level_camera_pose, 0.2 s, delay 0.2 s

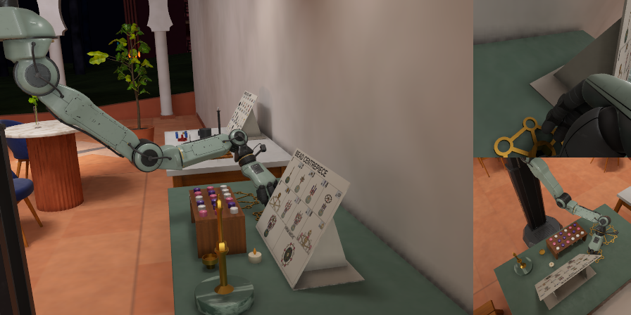R 95 552 1541, 15 99 6, 48 -2 -88, 29, tips 19 32 149, 31 80 150, 8 81 150, -13 48 80. Camera 594, -1 23 97, 100 5 0
R524638635515599506548498412029t500500500i500500500m500500500r500500500

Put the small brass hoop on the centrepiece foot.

R524639636506600500558496419042t500493500i500508500m500508500
